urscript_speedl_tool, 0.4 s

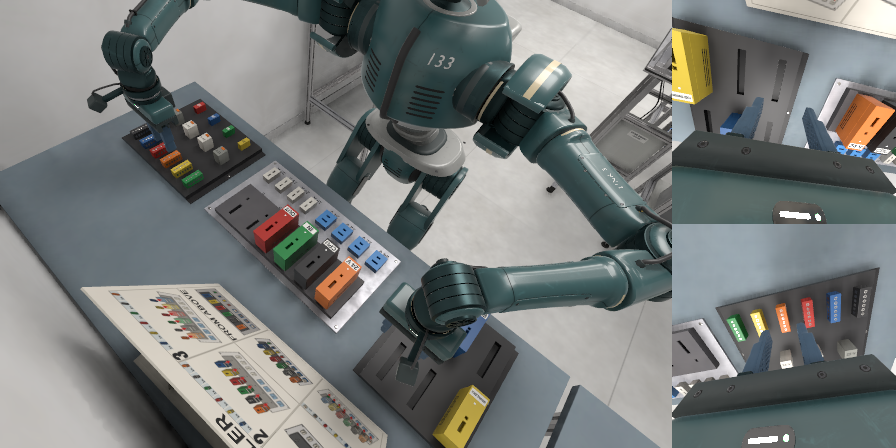R -323 597 580, 0 100 0, -75 0 67, 36. L 179 576 149, 0 100 0, -74 0 67, 56. Base. Camera 668, 10 84 54, 99 -11 0

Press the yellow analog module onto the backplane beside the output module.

speedl(in_tool([0.002, 0.000, 0.008, 0.00, 0.00, 0.00]), a=5) # right
rq_move(172) # right
speedl(in_tool([0.015, -0.187, 0.005, 0.00, 0.00, 0.00]), a=5) # left
rq_move(126) # left
set_base([0.000, 0.000, 0.000])
